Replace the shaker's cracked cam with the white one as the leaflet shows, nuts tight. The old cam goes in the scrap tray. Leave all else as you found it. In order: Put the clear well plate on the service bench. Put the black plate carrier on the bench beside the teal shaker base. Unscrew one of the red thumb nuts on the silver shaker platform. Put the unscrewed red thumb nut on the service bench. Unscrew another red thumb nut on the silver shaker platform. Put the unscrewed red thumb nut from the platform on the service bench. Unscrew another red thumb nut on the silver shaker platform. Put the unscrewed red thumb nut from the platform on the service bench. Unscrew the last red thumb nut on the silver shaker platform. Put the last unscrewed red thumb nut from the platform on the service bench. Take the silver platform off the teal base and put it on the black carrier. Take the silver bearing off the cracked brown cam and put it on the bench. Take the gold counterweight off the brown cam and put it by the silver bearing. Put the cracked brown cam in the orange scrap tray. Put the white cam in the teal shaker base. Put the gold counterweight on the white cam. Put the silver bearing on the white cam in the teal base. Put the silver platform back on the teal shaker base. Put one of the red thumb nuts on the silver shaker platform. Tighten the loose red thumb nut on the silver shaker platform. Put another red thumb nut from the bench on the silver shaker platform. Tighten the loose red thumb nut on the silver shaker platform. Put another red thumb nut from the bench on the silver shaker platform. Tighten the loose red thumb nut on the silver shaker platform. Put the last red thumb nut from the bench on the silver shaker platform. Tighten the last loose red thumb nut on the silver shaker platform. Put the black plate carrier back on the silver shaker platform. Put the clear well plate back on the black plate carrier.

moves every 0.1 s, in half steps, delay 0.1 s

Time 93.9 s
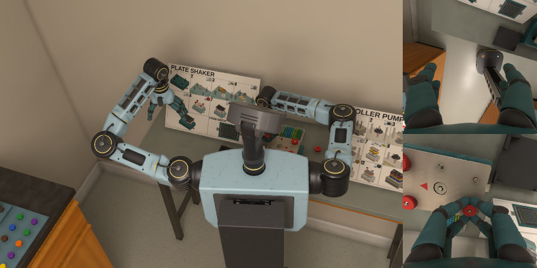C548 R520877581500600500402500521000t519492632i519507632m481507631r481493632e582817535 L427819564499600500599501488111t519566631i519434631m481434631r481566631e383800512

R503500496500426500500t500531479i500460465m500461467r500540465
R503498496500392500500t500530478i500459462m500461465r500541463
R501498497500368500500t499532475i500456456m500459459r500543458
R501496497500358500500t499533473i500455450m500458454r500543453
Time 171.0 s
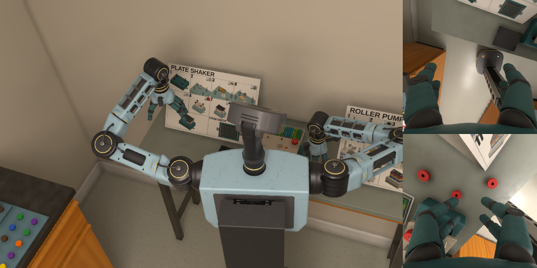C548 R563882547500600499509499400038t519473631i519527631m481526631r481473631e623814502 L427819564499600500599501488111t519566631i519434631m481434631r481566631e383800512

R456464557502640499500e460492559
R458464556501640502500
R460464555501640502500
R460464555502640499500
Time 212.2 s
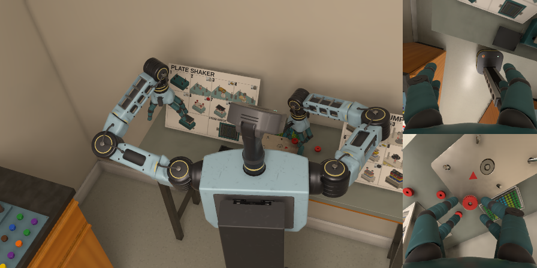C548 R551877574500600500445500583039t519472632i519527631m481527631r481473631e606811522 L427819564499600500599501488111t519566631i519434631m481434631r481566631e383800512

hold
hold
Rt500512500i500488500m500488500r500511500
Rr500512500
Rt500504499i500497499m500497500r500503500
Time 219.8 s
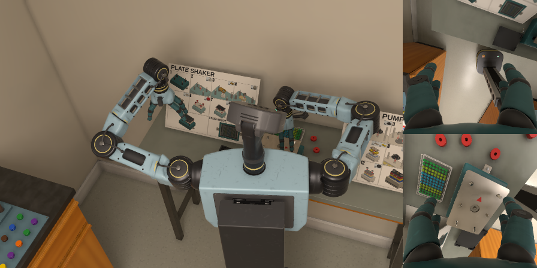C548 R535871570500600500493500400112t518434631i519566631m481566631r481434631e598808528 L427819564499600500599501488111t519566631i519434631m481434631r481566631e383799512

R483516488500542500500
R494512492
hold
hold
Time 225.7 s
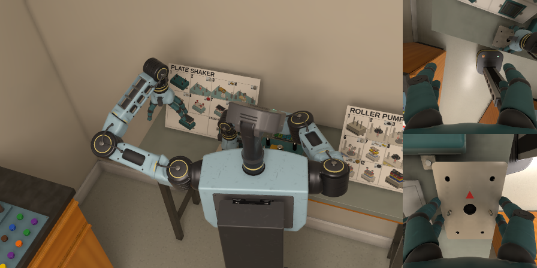C548 R482894569500600500461499408100t518443631i519558631m481558631r481442632e549822535 L427819564499600500599501488111t519566631i519434631m481434631r481566631e383799512

hold
Rt500512502i500481502m500482502r500518502
Rt500501500i500501500m500501500r500499500
Rt500498500i500502500m500502500r500498500
Rt500496500i500504500m500504500r500496500
Rt500493500i500506500m500506500r500494500
Rt500493500i500506500m500506500r500494500
Rt500496500i500504500m500504500
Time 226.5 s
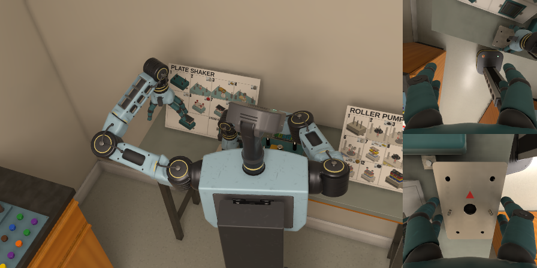C548 R482894569500600500461500408111t518437631i519563631m481563631r481437632e549822536 L427819564499600500599501488111t519566631i519434631m481434631r481566631e383799512

R501500497
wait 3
R503484496
R504468498
R510444497
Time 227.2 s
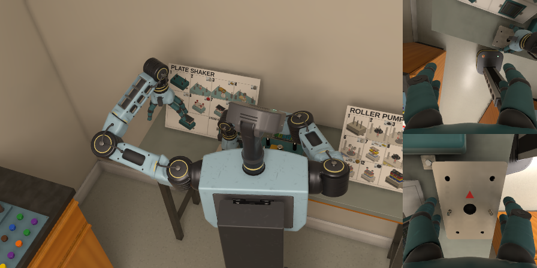C548 R482894569500600500461500408112t518434631i519566631m481566631r481434632e549822536 L427819564499600500599501488111t519566631i519434631m481434631r481566631e383799512

R519426498
R544422499500502500500
R570430497
R598444499
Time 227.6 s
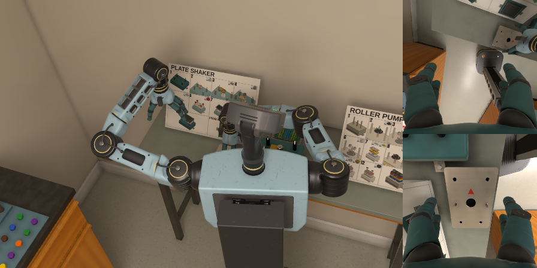C548 R484883569500600500461500408112t518434631i519566631m481566631r481434632e554816537 L427819564499600500599501488111t519566631i519434631m481434631r481566631e383799512

R615456500
R627462501
R631468499497502499500
R628472498
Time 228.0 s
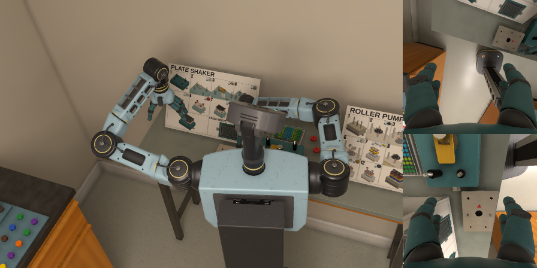C548 R502875569499600501460500408112t518434631i519566631m481566631r481434632e572811538 L427819564499600500599501488111t519566631i519434631m481434631r481566631e383800512

R619480498
R598498499
R571516499
R541526498
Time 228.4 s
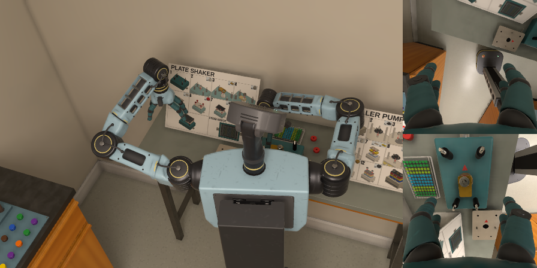C548 R522871570499600500459500409112t518434631i519566631m481566631r481434632e589809533 L427819564499600500599501488111t519566631i519434631m481434631r481566631e383800512

R520524499
R508516498
hold
hold
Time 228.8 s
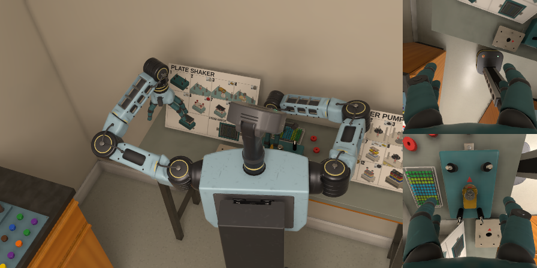C548 R527875570500600499459499409112t518434631i519566631m481566631r481434632e592811531 L427819564499600500599501488111t519566631i519434631m481434631r481566631e383800512

hold
R501500497t500506500i500494500m500494500r500506500
R501502497t500512500i500488500m500488500r500512500
R501504497
R503506496t500510499i500490499m500490499r500510499
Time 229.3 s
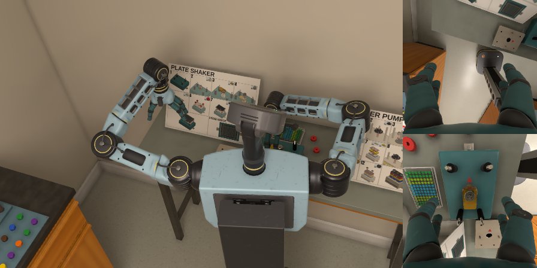C548 R527876570500600499459499409105t518440632i519561632m481561632r481439632e592811531 L427819564499600500599501488111t519566631i519434631m481434631r481566631e383800512

R503506496t500511499i500490499m500490499r500510499
R503506496t500511500i500489500m500489500r500510500
R501508497t500512500i500488500m500488500r500511500
R501512497t500513500i500488500m500488500r500512500
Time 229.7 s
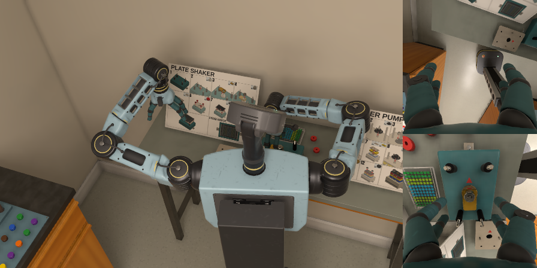C548 R527877570500600499459499409078t518454631i519548631m481548631r481452631e592811531 L427819564499600500599501488111t519566631i519434631m481434631r481566631e383800512

R501522497t500512500i500488500m500488500r500511500
R503528496t500512500i500488500m500488500r500511500
R503526496t500505500i500488500m500488500r500512500
R503518496t500505500i500495500m500495500r500511500
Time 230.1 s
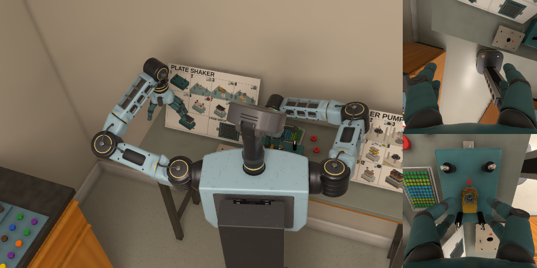C548 R527880570500600499459499409050t518469631i519535631m481534631r481464631e592813531 L427819564499600500599501488111t519566631i519434631m481434631r481566631e383800512

Rt500504500i500495500m500495500r500506500e498498501
R501504497t500502499i500497499m500497499r500503499
Rt500509497i500485496m500485496r500513496
Rt500504500i500494499m500494499r500507499
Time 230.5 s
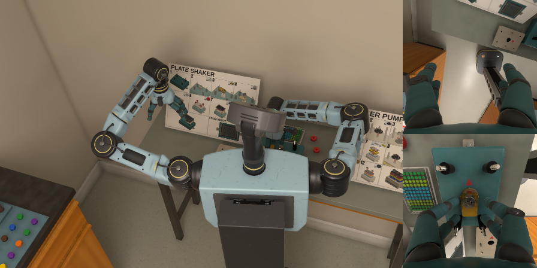C548 R527883569500600499459499409037t518474631i519527631m481527631r481474631e592813532 L427819564499600500599501488111t519566631i519434631m481434631r481566631e383800512

Rt500509498i500486496m500486496r500515496
Rt500496502i500505502m500505502r500495502
Rt500504501i500494502m500499502r500501502
Rt500497501i500505502m500500502r500500502
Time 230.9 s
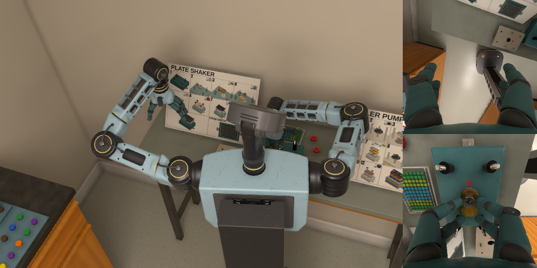C548 R527883569500600499459499409021t518480630i519517629m481517629r481485629e592813532 L427819564499600500599501488111t519566631i519434631m481434631r481566631e383800512

Rm500497501
Rt500497500m500496500r500505500
Rm500496500
Rt500502500i500495499m500497499r500503499
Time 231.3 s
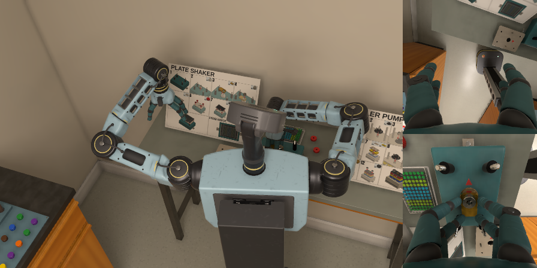C548 R527883569500600499459499409028t518478631i519522631m481516631r481485631e592813532 L427819564499600500599501488111t519566631i519434631m481434631r481566631e383800512

Rt500504500i500493499m500497499r500503499
Rt500504500i500496500m500498500r500501500
Rt500504501i500497501m500499501r500500501
Rt501500500i500501501m500501501
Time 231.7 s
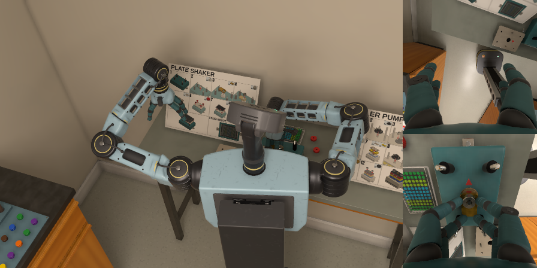C548 R527883569500600499459499409021t518481631i519518631m481513630r481488630e592813532 L427819564499600500599501488111t519566631i519434631m481434631r481566631e383800512

R502494499t500502499i500496499m500497499r500504499
R502490499
R502478499t500504499i500494498m500495498r500505498
R501470497m500497499
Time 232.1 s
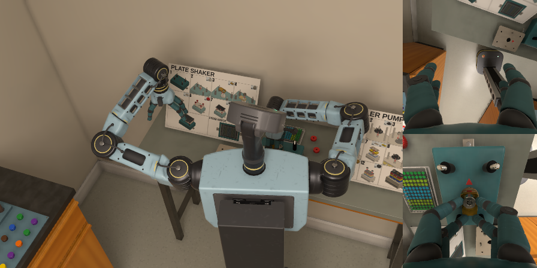C548 R527882570500600499459499409019t519482631i519517631m481511630r481490630e592813532 L427819564499600500599501488111t519566631i519434631m481434631r481566631e383800512

R501468497
R501474497
R504484498
hold
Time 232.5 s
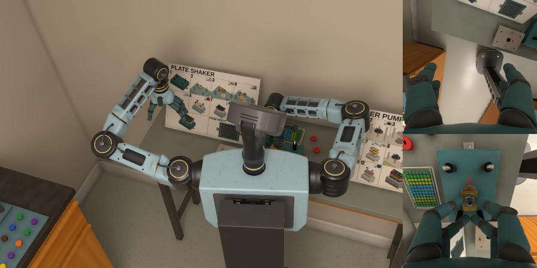C548 R527877570500600499459499409019t519482631i519517631m481509629r481492629e592811531 L427819564499600500599501488111t519566631i519434631m481434631r481566631e383800512

R502496499
hold
R501498497
hold
R503492496
R505480496
